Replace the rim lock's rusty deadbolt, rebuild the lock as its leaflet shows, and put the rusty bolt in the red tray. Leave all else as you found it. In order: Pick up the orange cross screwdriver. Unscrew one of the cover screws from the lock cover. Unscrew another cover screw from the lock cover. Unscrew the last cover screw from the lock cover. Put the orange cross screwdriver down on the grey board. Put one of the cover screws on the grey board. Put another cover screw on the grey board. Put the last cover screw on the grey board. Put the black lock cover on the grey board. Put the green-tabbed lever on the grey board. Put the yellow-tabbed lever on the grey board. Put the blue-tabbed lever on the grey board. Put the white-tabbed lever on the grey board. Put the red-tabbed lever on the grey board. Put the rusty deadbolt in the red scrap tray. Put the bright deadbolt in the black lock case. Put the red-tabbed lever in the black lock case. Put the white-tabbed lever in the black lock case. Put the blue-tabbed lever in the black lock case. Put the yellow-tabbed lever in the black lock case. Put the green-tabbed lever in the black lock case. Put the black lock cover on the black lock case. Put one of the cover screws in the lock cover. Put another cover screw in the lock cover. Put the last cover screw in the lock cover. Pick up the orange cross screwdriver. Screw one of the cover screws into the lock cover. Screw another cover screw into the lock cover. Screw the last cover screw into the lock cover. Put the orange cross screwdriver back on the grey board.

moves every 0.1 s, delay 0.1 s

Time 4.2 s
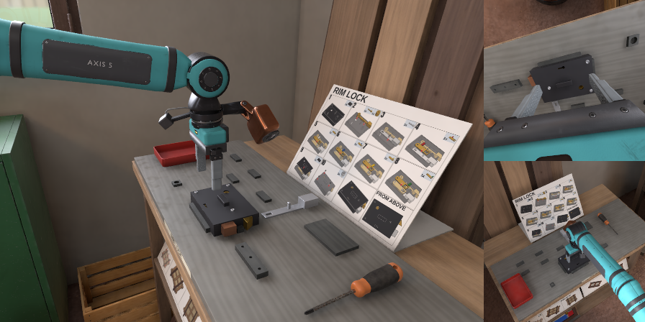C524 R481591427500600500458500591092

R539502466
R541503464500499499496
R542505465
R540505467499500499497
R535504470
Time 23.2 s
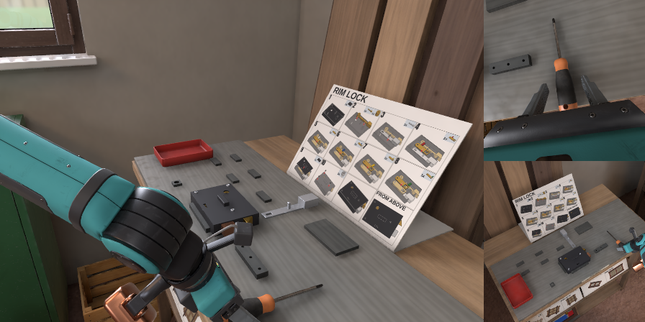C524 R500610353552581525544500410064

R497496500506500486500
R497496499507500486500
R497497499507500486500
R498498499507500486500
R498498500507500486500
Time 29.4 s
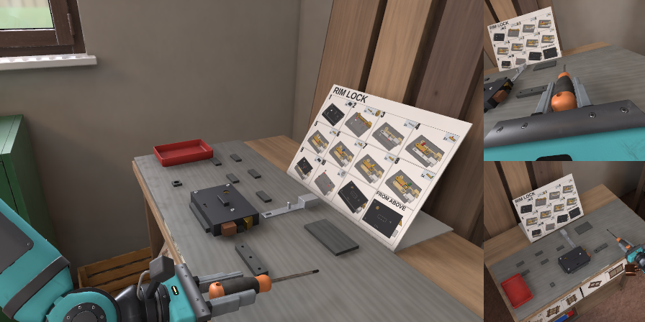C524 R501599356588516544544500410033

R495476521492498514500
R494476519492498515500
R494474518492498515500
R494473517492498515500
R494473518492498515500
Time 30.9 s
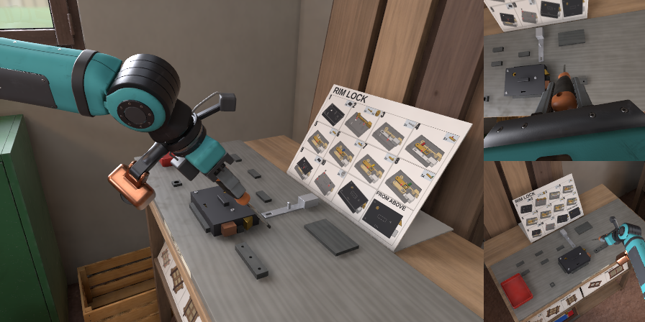C524 R496574389549582530554499416033

R498486533492496514500
R498486532491496514500
R497490531491497513500
R496493530490496513500
R496495529490496513500
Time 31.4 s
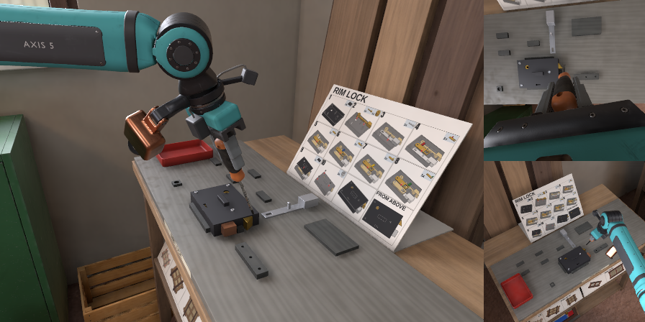C524 R495568403528594520559499419033

R497495528490496513500
R498496526491496513500
R499496524492496512500
R498497520493497510500
R498498516494498508500
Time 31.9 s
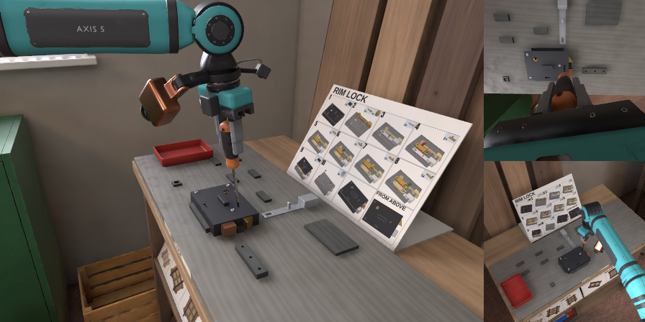C524 R494567415509599506563499423033

R498498511496499505500
R499498508498499503500
R498498504
hold
hold
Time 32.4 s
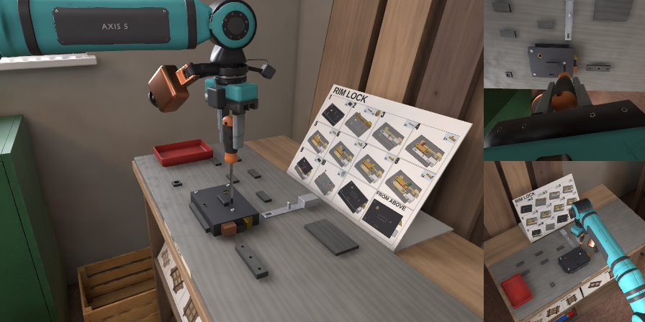C524 R493566420501600500565500424033

hold
hold
hold
hold
R500499499
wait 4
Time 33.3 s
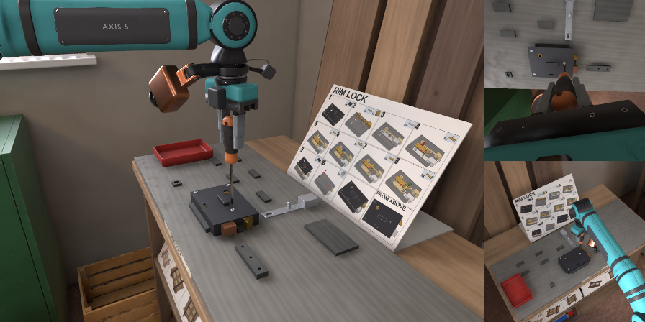C524 R494566420500600500565500424033

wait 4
R499500500
R499502501
R499504501
R499506501
R499506500
R499505500
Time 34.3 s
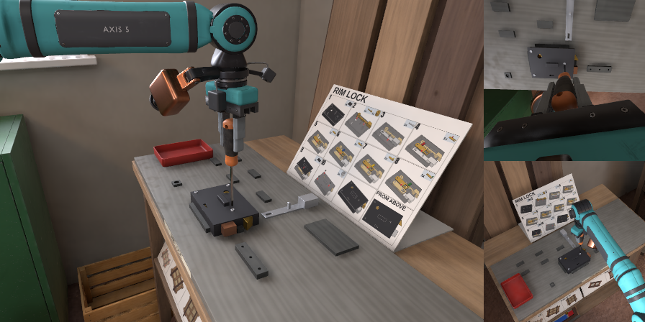C524 R494568420500600500565500424033

hold
hold
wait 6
R499500500
R499501500
R499502501
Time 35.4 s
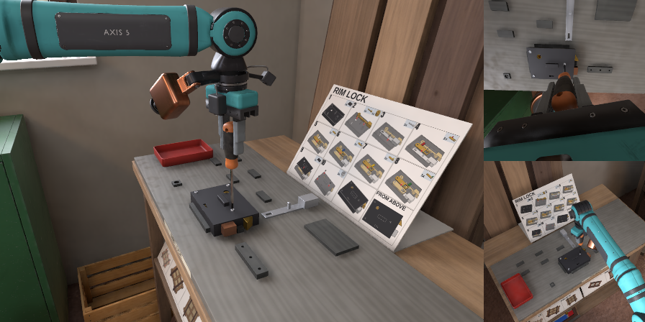C524 R494570420500600500565500424033

R499503501
R498503501500500501500
R498503500
hold
hold
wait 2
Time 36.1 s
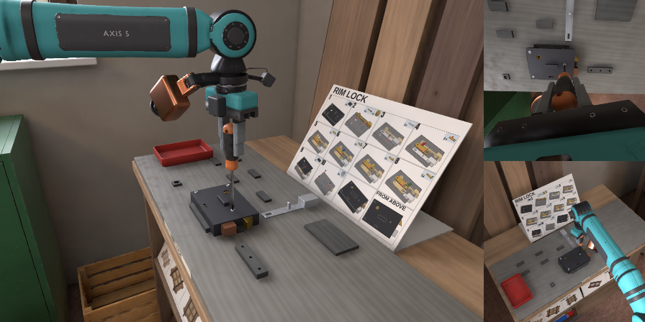C524 R494570421501600500565499424033

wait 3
R498504501500498501500
R498504501500496501500
R498503501500491501500
R498503500501487502500
R498504500501483502500
R498504500501480501500
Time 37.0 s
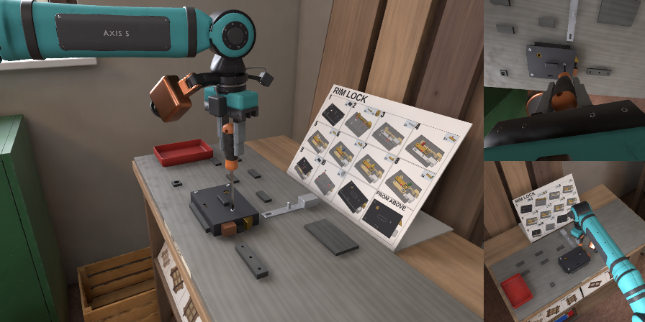C524 R494570421501600499572499430033

R498504501500479501500
R498504501500478501500
R498503501500478502500
R498503501501478502500
R498503501501478501500
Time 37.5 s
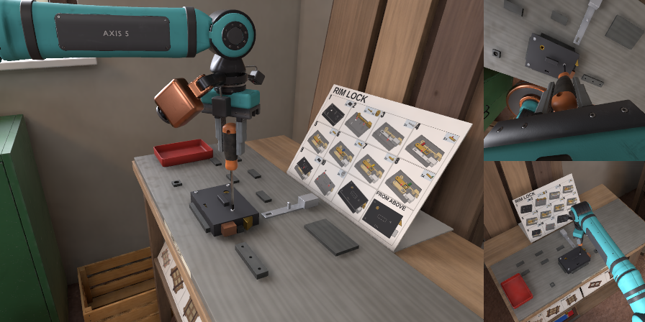C524 R493571421501600499590499456033

R498503501501478501500
R498503501501478501500
R498503501501478501500
R497503501501478501500
R497503500501478501500
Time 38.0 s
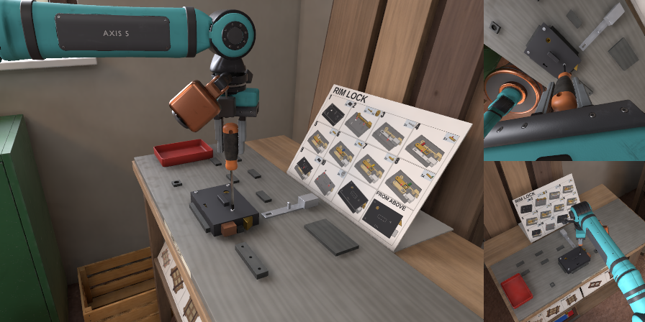C524 R493570421501600499599499488033

R497503500501478502500
R497503500501478502500
R497503501500478502500
R497503501500478502500
R497502501501477502500
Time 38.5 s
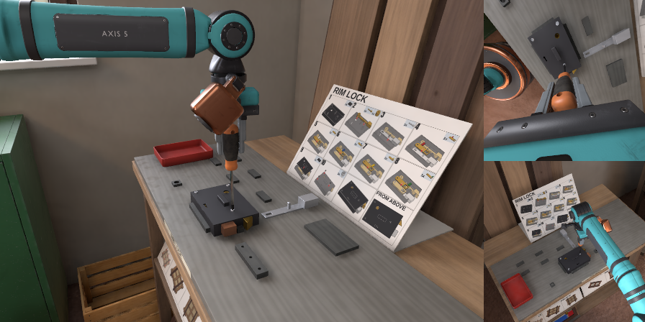C524 R493571421502600499598499521033

R497502500501477502500
R497502500501478502500
R497502501501478502500
R498502501501478502500
R498502500501478502500
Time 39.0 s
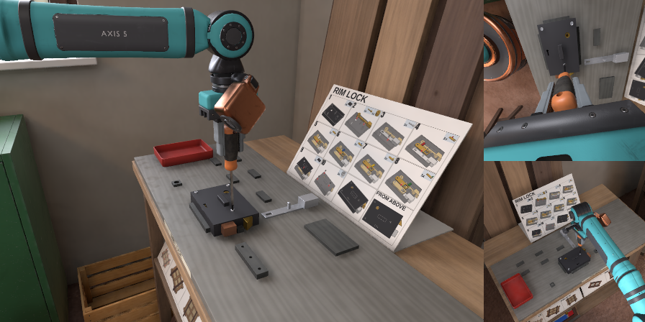C524 R493571421501600499585499553033

R498502500501480501500
R498502500501482501500
R498502500500487501500
R498502500500491501500
hold
